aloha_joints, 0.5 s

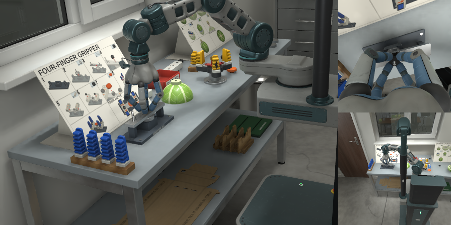R joints -2 -59 41 67 0 71 -147, 458 430 86, 0 0 -100, -88 -47 0, 21, tips 0 -20 156, 20 0 157, 0 20 157, -20 0 157. Torso joints 459. Base. Camera -386 1677 706, 47 -79 -40, -87 -48 -9
[-0.039, -1.032, 0.718, 1.177, 0.003, 1.245, -2.558, 0.13, 0.000, -0.020, 0.156, 0.020, 0.000, 0.157, 0.000, 0.020, 0.157, -0.020, 0.000, 0.157, 0.459, 0.000, 0.000, 0.000]

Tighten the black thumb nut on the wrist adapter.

[-0.096, -0.965, 0.678, 1.244, 0.004, 1.216, -1.574, 0.04, 0.000, 0.004, 0.142, -0.018, 0.000, 0.129, 0.000, -0.019, 0.129, 0.020, 0.000, 0.128, 0.459, 0.000, 0.000, 0.000]
